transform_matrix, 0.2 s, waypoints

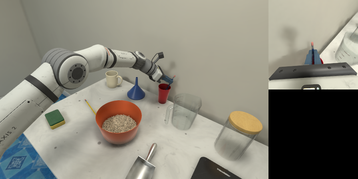R 614 -661 145, 1 -83 -55, -100 -1 -1, 6. Camera -44 -387 556, 82 -10 -57, -10 -99 2
matrix: 0.001 -1.000 0.013 0.614 -0.555 -0.011 -0.832 -0.661 0.832 -0.007 -0.555 0.145; gripper: 0.006

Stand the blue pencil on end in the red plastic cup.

matrix: 0.001 -1.000 0.015 0.615 -0.558 -0.013 -0.830 -0.661 0.830 -0.008 -0.558 0.133; gripper: 0.000
